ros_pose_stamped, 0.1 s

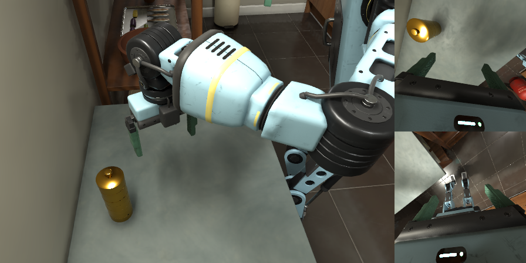R 284 -95 316, 0 0 -100, 0 -100 0, 110. L 422 492 234, 0 0 -100, -72 -70 0, 110. Base. Camera 242 900 711, 18 -67 -72, -96 -27 0
right_pose: {position: {x: 0.2838, y: -0.0948, z: 0.3163}, orientation: {x: 1.000, y: 0.000, z: 0.000, w: 0.000}}
right_gripper: {position: 0.1100}
left_pose: {position: {x: 0.4217, y: 0.4916, z: 0.2342}, orientation: {x: 0.921, y: -0.389, z: -0.001, w: 0.001}}
left_gripper: {position: 0.1100}
base: {forward: 0.0000, left: 0.0000, turn_left: 0.000}

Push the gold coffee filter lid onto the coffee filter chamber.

finished: true
